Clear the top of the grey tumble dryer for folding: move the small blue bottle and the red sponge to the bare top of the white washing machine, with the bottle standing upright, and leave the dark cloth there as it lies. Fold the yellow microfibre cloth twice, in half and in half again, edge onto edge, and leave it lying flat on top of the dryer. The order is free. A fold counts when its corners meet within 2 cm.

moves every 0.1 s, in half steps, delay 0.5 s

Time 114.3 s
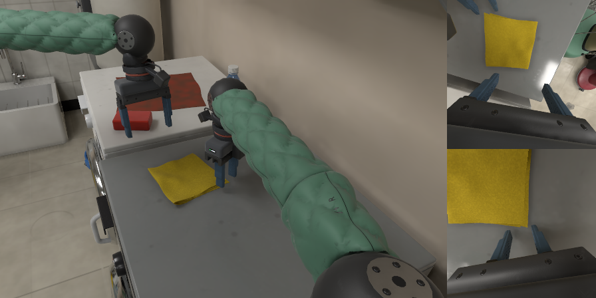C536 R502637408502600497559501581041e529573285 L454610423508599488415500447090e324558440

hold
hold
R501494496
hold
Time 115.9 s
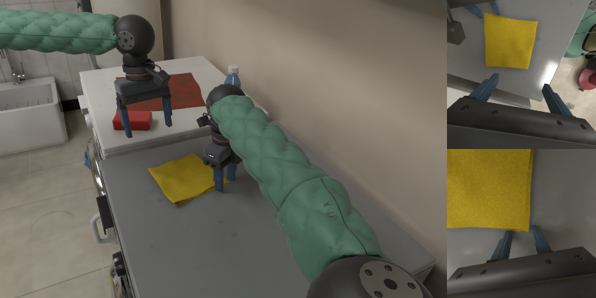C536 R501639408502600497559501581041e528574286 L454610423508599488415500447090e324558440

hold
hold
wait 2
R499498498502500499490
hold
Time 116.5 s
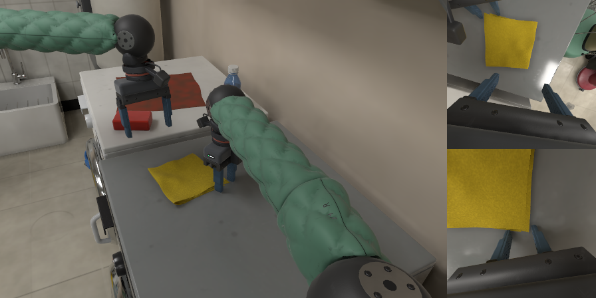C536 R501640408501600497559502581032e528574286 L454610423508599488415500447090e324558440

R499500496500500500497
hold
hold
hold
R499488496
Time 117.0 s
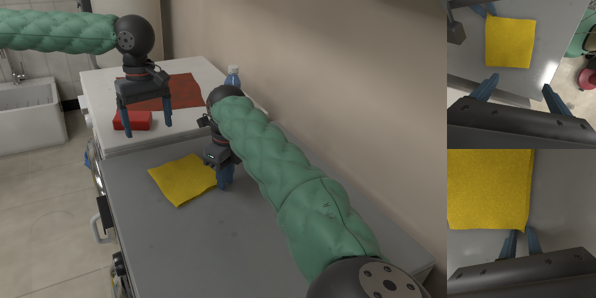C536 R501640408501600498559501581021e528574285 L454610423508599488415500447090e324558440

R499476496
R499460496
R500448494502502499540
R502434487505508503540
R504426480506512504540e513476483
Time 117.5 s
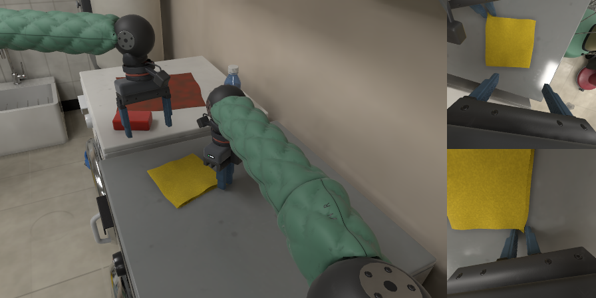C536 R501639408501600497559502581018e528574285 L454610423508599488415500447090e324558440

R506428475506512506540e515478482
R503434478506512506535e512484485
R502452482504510505500e505490496
R501464491
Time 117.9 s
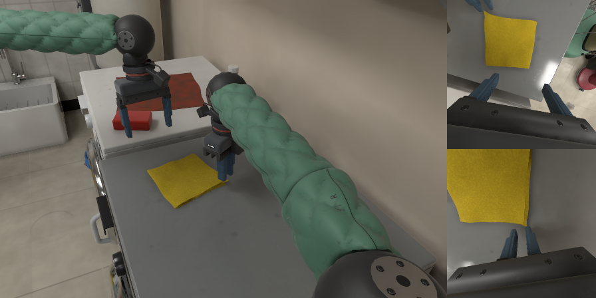C536 R501629407501600499561500579034e531570283 L454610423508599488415500447090e324558440

R500482494501502502500
hold
hold
hold
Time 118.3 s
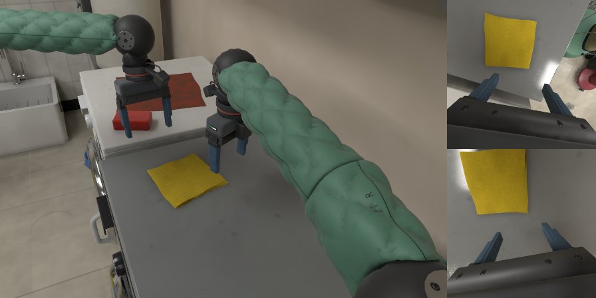C536 R502615402497600503568500574091e535564278 L454610422508599488415500447090e324558440

hold
hold
hold
hold
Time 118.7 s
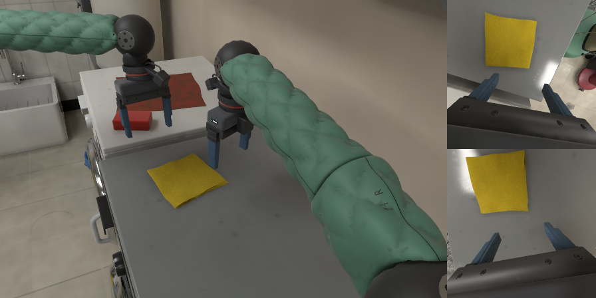C536 R502613402496600504568500573091e536564277 L454610423508599488415500447090e324558440

hold
hold
hold
hold
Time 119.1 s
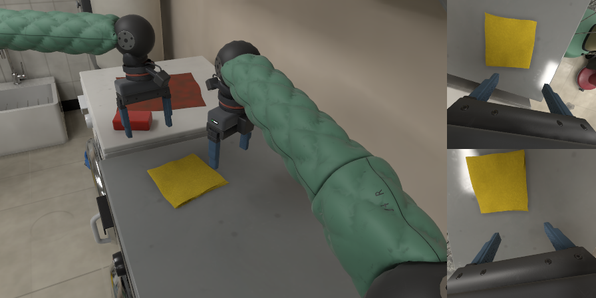C536 R502613402496600504568500573091e536564277 L454610423508599488415500447090e324558440

hold
hold
hold
hold
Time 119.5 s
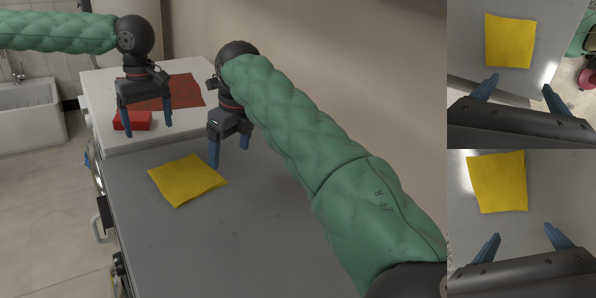C536 R502613402496600504568500573091e536564277 L454610423508599488415500447090e324558440

done
